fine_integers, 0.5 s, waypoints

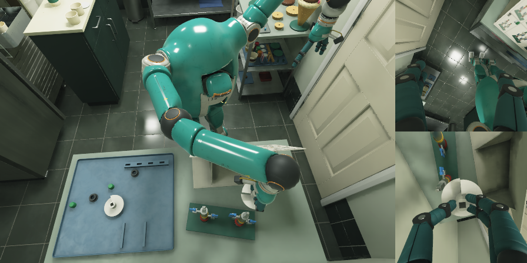R 594 -205 296, -4 4 -100, -74 67 6, 16, tips 0 -16 145, 12 16 146, -12 17 146. L 300 321 360, 0 0 -100, 0 -100 0, 126, tips 0 75 145, 12 -74 147, -12 -74 147. Base. Camera 636 -427 939, -44 26 -86, 56 83 -3
59422,-20459,29575,12640,-28500,-884,1552,0,-1627,14465,1152,1586,14607,-1151,1685,14639,30005,32082,36015,31409,-42,51,12610,0,7510,14546,1151,-7406,14654,-1152,-7406,14654,0,0,0

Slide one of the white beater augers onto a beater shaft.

62291,-25480,29299,12218,-28768,-880,155,0,221,13618,1152,54,13967,-1151,-14,13942,30001,32071,36011,31405,-41,49,12610,0,7513,14545,1152,-7408,14653,-1151,-7408,14653,9,-1,0
